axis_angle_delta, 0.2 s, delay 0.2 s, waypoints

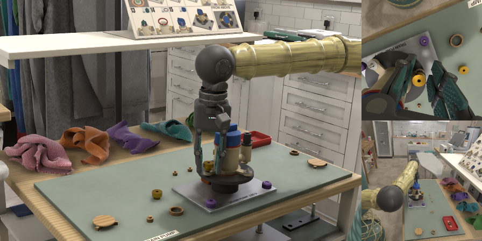R 609 -158 108, 0 0 -100, 75 66 0, 31. Camera -42 660 533, 64 -71 -30, -73 -68 3

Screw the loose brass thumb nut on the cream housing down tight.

position: 0.4 0.1 0.0; rotation: 0.00 0.00 -1.00 11.0; gripper: 1.5
